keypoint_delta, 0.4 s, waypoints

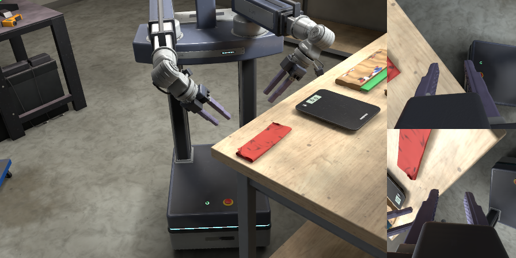R 27 673 1066, 61 77 19, -79 56 25, 36. L 193 673 1189, -64 77 -2, -18 -12 98, 36. Camera 1633, -5 55 83, 100 8 0

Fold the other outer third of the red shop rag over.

done
